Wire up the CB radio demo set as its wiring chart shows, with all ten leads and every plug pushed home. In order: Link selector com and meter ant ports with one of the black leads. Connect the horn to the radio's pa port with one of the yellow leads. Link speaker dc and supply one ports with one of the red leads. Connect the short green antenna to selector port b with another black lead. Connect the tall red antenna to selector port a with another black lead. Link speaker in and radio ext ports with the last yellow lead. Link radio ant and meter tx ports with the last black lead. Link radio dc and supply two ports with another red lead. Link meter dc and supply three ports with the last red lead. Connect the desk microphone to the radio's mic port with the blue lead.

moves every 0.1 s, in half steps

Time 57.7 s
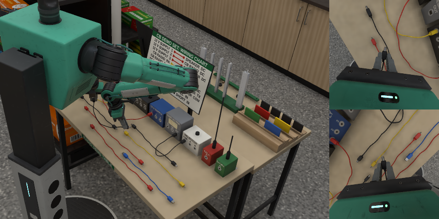C537 R480810616534594501505500400014e544723595 L432811668498594534600500506014e358731696

R560498510502464499500 L579496476500526500500
R561498512502462499500 L580496474499526498500
R559498513500462500500 L578496475499526498500
R560498514500464500500 L579498476500526500500
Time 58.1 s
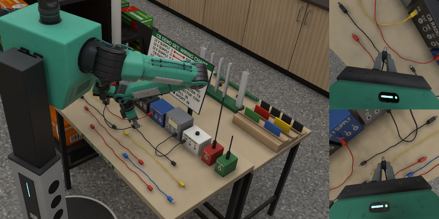C537 R493810619532594511533500406014e552712590 L450810663505594533599500487014e374731694

R560498514499464498500e533462459 L580500474500526500500
R560498514500464500500e534476436 L582498473502526499500
R560498514500464500500e534484424 L580498474501526497500
R561498516500462500500e529482428 L578498475499526498500
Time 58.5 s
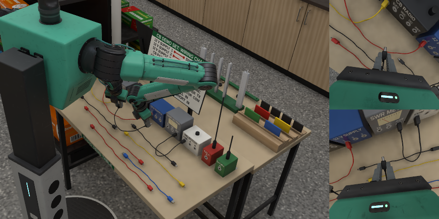C537 R507810622528594519557500418014e560706577 L468811658511594533595500467014e389731690

R557498518500462500500e523482434 L578498475500526500500
R551498520502462499500e517490437 L574498474500526500500
R547498520502464499500e513494443 L566496475499526498500
R538498515500472500500e509492459 L553496481499520498500
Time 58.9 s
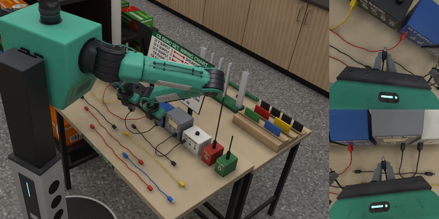C537 R519810626522594527578500437014e564704563 L485811652517594529586500450014e402729685

R528496510500482500500 L538496487499514498500
R513496505 L520498492
R503498501
R497498499499500498500
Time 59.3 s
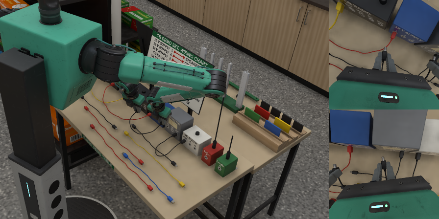C537 R523810628519594529583500444014e565702560 L490810650519594528583500444014e406729683

hold
hold
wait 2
R496498500 L496498500
hold
